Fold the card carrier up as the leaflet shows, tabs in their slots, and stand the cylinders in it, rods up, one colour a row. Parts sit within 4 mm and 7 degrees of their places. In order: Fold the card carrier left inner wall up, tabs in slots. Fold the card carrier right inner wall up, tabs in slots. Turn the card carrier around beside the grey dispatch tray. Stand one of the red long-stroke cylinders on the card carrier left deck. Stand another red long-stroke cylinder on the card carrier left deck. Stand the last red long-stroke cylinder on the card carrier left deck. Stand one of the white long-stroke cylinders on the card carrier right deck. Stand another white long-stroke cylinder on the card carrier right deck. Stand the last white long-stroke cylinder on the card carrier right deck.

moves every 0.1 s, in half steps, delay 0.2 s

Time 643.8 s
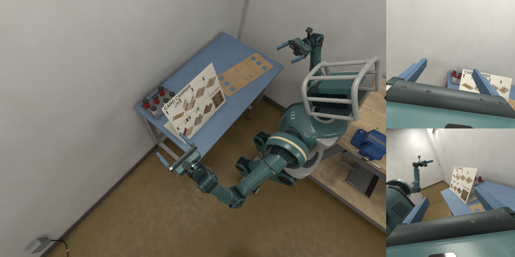C565 R629702459412507453453505588110e705762457 L476683319431508572572495569110e549745273

hold
B498502499
B492508496
B483517493
B476524490
B471529488
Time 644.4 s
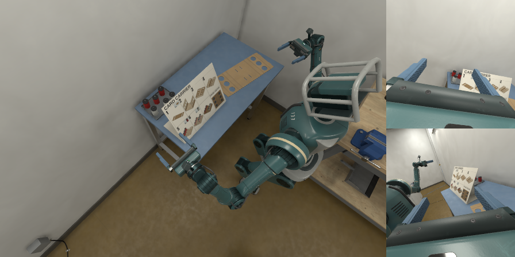C565 R630702455412507454454506589110e707762451 L475683317432508573573496568110e548745269

B469532487
B469531487
B472529488
B476524489
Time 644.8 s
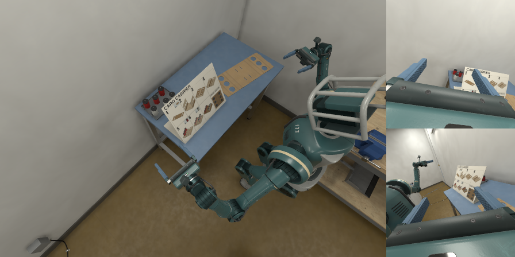C565 R635702436410507457457505590110e711762431 L475684304435508575575495566110e546745255

B483517492
B490509496
hold
hold
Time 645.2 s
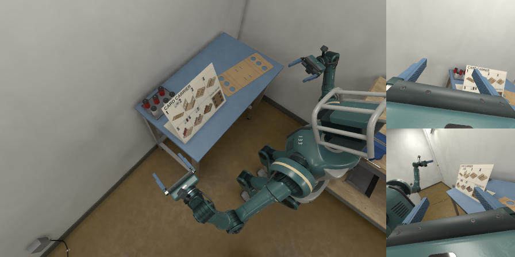C565 R638702425409507459460505591110e714762418 L475683297437507577577495564110e544745246

hold
hold
hold
R495514520498504493500 L501508523508492497500
R490530544496508483500 L501520550520484496500
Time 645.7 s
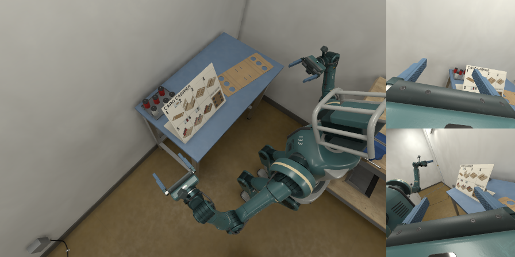C565 R638702426409507459460505591110e714762418 L475683298437508577577495564110e544745246

R483552573494514471500 L503538578537480501500
R478568596492520461460 L509552597556478507460
R481574602492524458460 L521558599565486515460e568636615
R487574598494524459460 L533554595565494521460e591626635
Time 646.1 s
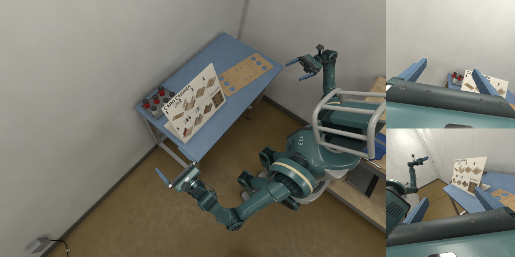C565 R635710437408520466468515594110e718756421 L475690310428494569569481570110e550761257

R491574597494526462466 L544560588565500518460e612608641
R495574598492528464500 L558566585566504513460e625580621
R499574596494530465500 L569576570567514501465
R504572595495532466500 L574586553570524488500
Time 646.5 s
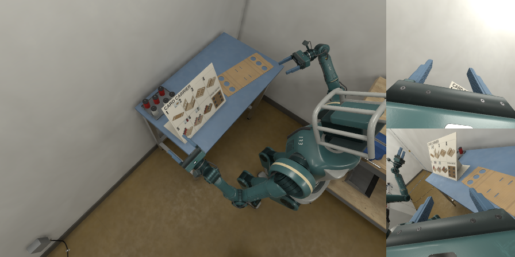C565 R633727458413545479491527596078e722746426 L484702330428455553569457557075e573784284

R506566586497532470500 L567590536571534475500
R507560579497530473500 L561592528569544465500
R506554568499526477500 L555586520564550461500e547500429
R506546559499522480500 L549580517560552460500e532494429
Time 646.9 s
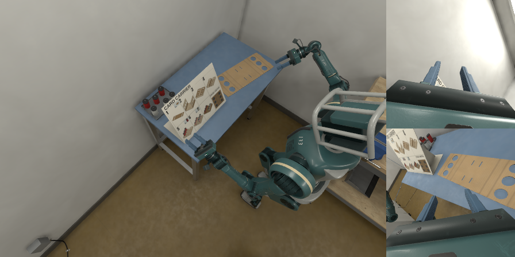C565 R634742478424564495519530593066e720740430 L500721341429441538568428513045e595790282

R506542554500522482500 L546576517560552457500
R506540551500520482500 L546572517559550456500
R505538548499520483500 L546566515558548453500
R505536545499520483500 L547564513560548451500
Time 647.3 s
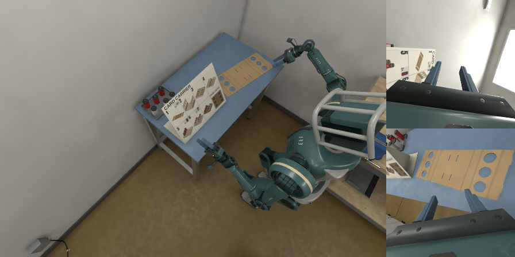C565 R636752490434575506539527588066e715739433 L511738344425446539536418456045e601788268

R506534541501518484500 L547560513560544451500e518486459
R506532541501518484500 L549560512558542450500e521486465
R506532541501518484500 L549558512559540446500e519486466
R506532541500518482500 L550558510558540445500e518486465
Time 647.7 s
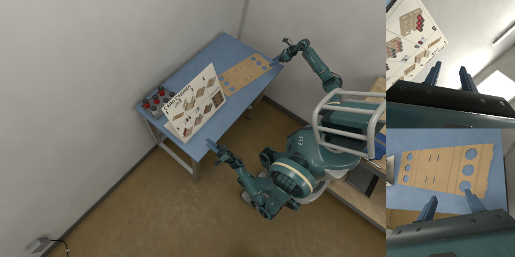C565 R637760499445583513553522582066e709738435 L521751347421457543488442420045e605785259

R508532539502518483500 L550556507558536445500
R508532539502520483500 L551558506556536440500
R508530536501520484500 L553558504555534436500
R507528534501518484500 L554560503553530435500
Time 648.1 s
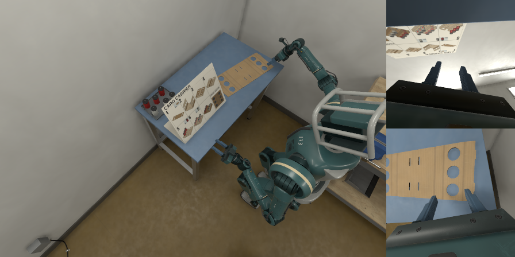C565 R639766507457588519565515575066e704738437 L531762348419469549453486413045e607783253

R509530535503518484500 L557558503550528432500
R509528535503518484500 L558556501547528432500
R507522525502514486500 L547546502537522444500
R504514517502510491500 L533532503525516460500
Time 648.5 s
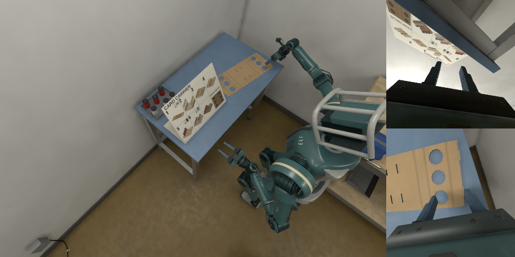C565 R641774516473593525577505564066e694737439 L545776349421491561444552436045e611776243

R503508508501506496500 L518516500513508479500
hold
R500500500
hold
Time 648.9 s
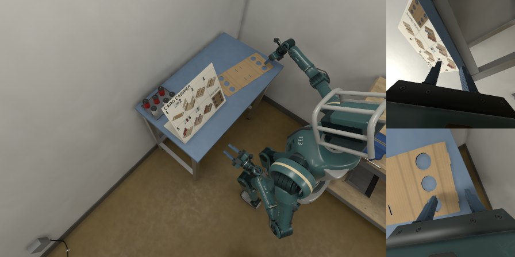C565 R642776519480594528581500558066e691736440 L551782349426500567455575451045e611774240

hold
hold
R501510487500498500500
R501522474500496500497
R502528480
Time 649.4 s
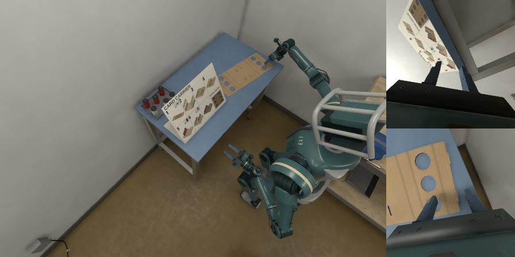C565 R642777518480594527581500559066e692737440 L551782349426500567455574451045e611774240

R501526493500500500478
R500516500
hold
hold
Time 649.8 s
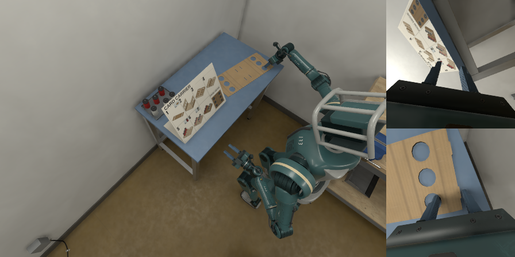C565 R642781515479594528580500560048e695739438 L551782349426500567455574451045e611774240

R503506500
R515506495500496500495
R533506487499490499500
R557506476499484499500
R567506464499480499500
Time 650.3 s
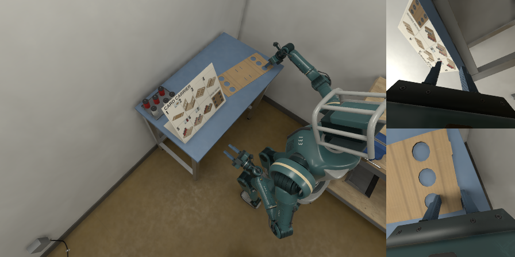C565 R644781514478594528579500561048e699740438 L551782349426500567455574450045e611774240

R568508448499480499500e591496471
R557508433499482499500
R528508415497484497500
R498508401497488497500
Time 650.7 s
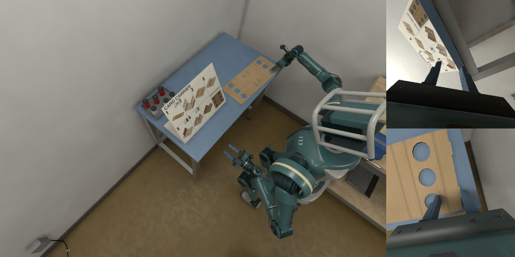C565 R657781506474593525570500571048e718738431 L551782349426500567455574451045e611774240

R465508396
R446508392497496500500
R435506399
R427504405
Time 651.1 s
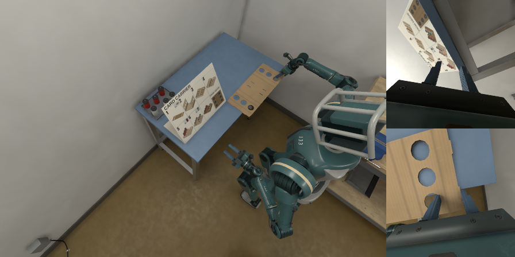C565 R654782485474594524566499576048e728733427 L551782349426500567455574450045e611774240

R423502406
R424500411500502500500
R423500412
R422498414
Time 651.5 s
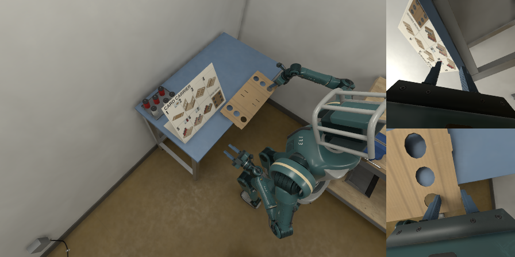C565 R640782467474594522565500576048e724738428 L551782349426500567455574450045e611774240

R423498415499502501500
R425500416
R441500434
R459500455500500500510
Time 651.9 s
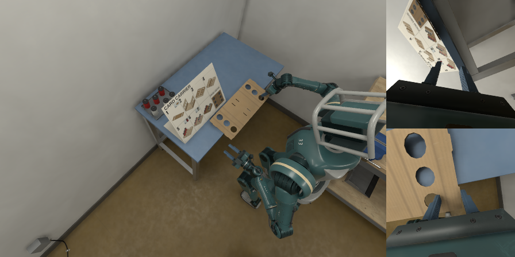C565 R621782446474594523567500575048e705752430 L551782349426500567455574450045e611774240

R480500477500500500508
R494500492
hold
R500500500499500501508
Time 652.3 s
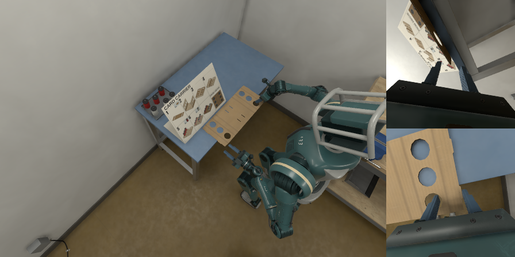C565 R613782438475594524567499574058e698755430 L551782349426500567455574450045e611774240

R500490500
R499478499499496499532
R484476491498476496500
R464480481500454494500
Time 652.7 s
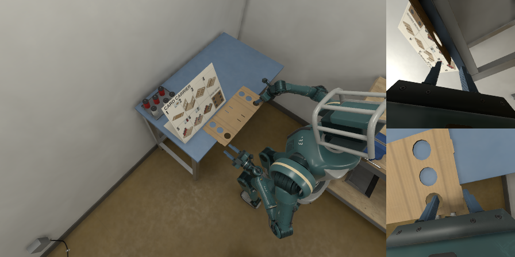C565 R613781438474594523567500575067e697754430 L551782349426500567455574450045e611774240

R443488468500436494500
R427492459498424493500
R418496456498420496500e421498501
R414496452497418497500
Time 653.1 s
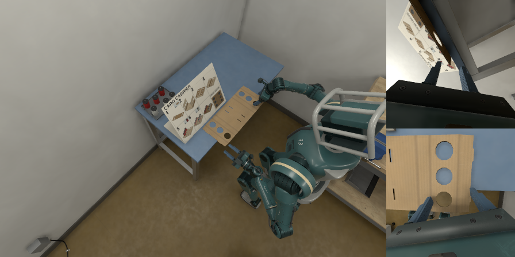C565 R606777434472595514541499591090e691753432 L551782349426500567455574450045e611774240

R415496451499420499500
R415496454500420500500
R418496456500420503500
R424496459499422504500 L501500501
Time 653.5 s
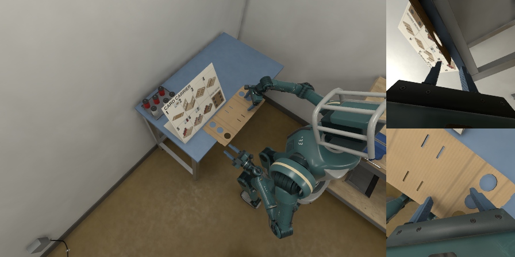C565 R585776423473596493474500597090e667750432 L551782349426500567455574450045e611774240

R445498469499436504500 L510500509
R469502480499458504500 L518498516
R488502492500478503500 L513498512
L504498504
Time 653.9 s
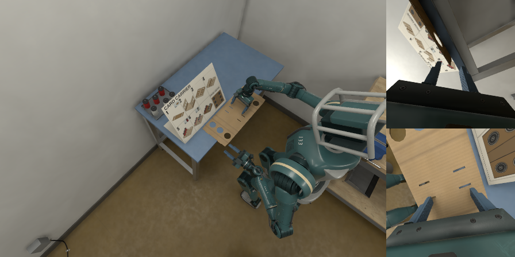C565 R571776415479595479430500571090e654746429 L552782350426500567455574450045e613775241

R500500500500500500500
hold
hold
hold
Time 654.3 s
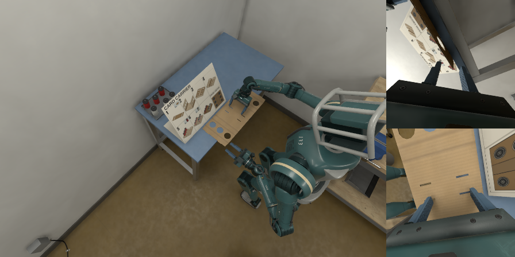C565 R570776415479595477426500567090e653745429 L554782351426500567455574450045e613775242

R500502503
hold
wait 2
R503514500 L495498509500498500500
R504526498 L487496518
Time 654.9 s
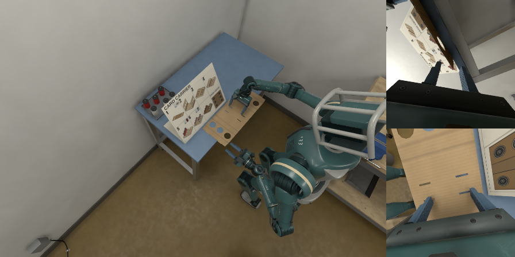C565 R570776415479595477426500567090e654745429 L554782351426500567455574450045e613775242

R504530498500498500500 L476496527501498499500
R501524499 L469498529501500499485
R501516499 L477500520500500500500
hold
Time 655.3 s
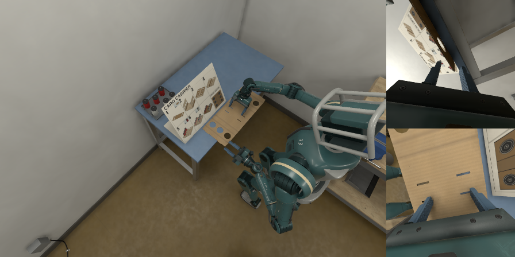C565 R571780415479595477425500566090e655747429 L550781355425500566456575450045e612779248

hold
L500500500500500500489
hold
L503498503
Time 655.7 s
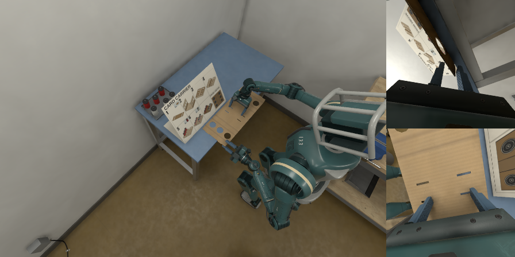C565 R571781415479595477425500566090e655747429 L548781357425500566456575450026e611780249

hold
L501500501500500500490
L502498504
L502496504500500500487
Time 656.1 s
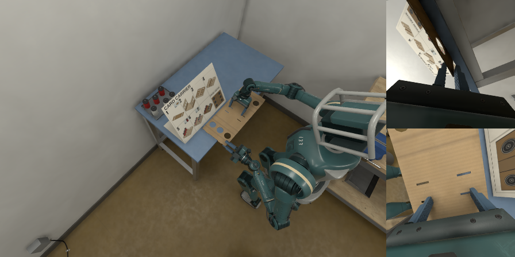C565 R571781415480595477425500566090e655747429 L548781357425500566456575450016e612780249

L503494505
L502496504495500503500
L502498504480500517500
L503498505462500533500
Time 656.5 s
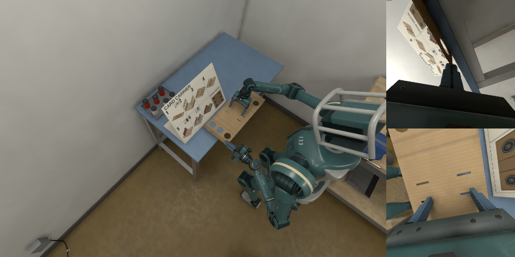C565 R571781415479595477425500566090e655747429 L549780358425500566456575451002e612780250

L505496507447500547500
L506496508439500553500
L506496508440500551500
L506496508444500547500
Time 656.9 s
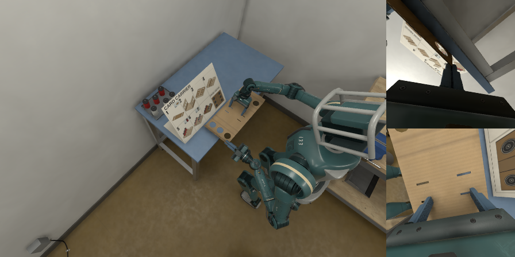C565 R571781415479595477425500566090e655747429 L550779359425500566440544433002e610780250

L506490508442500550500
L508482510438500554500e473504503
L508476512439500553500e472504504
Re503512494 L511474515445500550500e475506510
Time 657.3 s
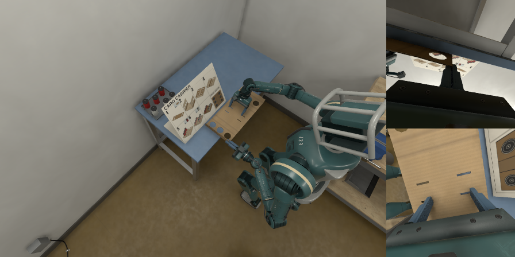C565 R571781415479595477425500566090e655747429 L551777360425500566434487426002e606781250

L515466522442500550500e461508516
L521462527438500554500e446510524
L526466534436502556500e440512534
L529472540435502554500e436514544
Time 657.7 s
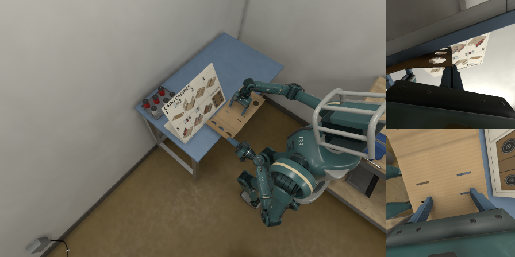C565 R571781415480595477425500566089e655748428 L554770363425500566450435443002e598783254

L533480544435502554500e445514555
L535486548435502554500e455512562
L535492548436502553500e459510563
L534496546439502553500e473508559
